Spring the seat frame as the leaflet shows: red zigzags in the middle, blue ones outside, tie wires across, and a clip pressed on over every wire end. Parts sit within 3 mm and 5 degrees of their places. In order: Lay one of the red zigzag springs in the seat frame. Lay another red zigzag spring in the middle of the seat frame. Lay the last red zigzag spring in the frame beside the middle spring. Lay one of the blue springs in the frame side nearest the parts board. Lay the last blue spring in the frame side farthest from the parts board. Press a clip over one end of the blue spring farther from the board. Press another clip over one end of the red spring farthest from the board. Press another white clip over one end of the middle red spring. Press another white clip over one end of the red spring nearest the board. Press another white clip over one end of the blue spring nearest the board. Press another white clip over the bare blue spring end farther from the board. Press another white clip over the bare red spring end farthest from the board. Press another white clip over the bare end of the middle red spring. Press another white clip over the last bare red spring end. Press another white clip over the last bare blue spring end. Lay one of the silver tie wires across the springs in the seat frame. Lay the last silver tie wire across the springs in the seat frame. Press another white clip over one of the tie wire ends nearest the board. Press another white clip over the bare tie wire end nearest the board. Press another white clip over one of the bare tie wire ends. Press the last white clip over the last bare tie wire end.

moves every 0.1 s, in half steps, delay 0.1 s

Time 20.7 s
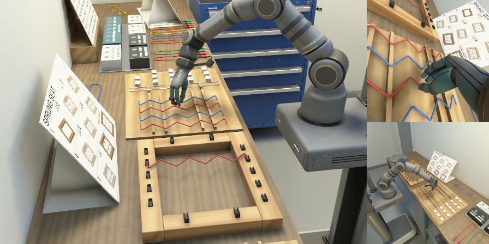C530 R487672578498600500443499418011t513528605i520552606m505551606e558585568

R500520500502500499500
R500520500
R500520500
R500514500
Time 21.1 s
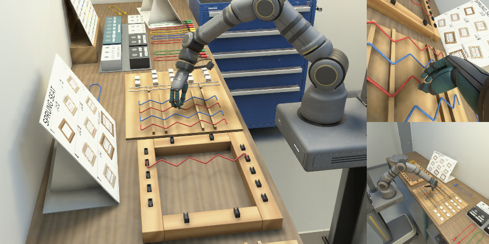C530 R487675578498600501443500418011t513528605i520552606m505551606e557586568

R500508500
R500504500
hold
hold
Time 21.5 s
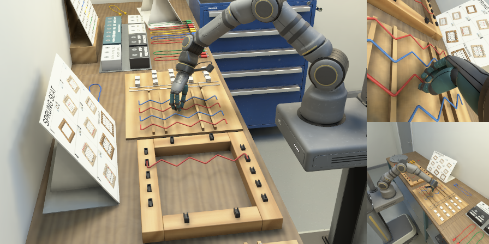C530 R487677578498600501443500418011t513528605i520552606m505551606e556587568

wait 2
Rt500506500i500494500m500494500
hold
Rt500506500i500494500
Rt500506499i500494499m500494499
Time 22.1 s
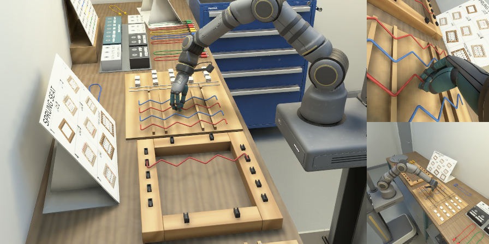C530 R487677578498600501443500418004t513531605i520548606m505548606e556587568

Rt500504499i499498499m500498499
Rt500504498
hold
hold
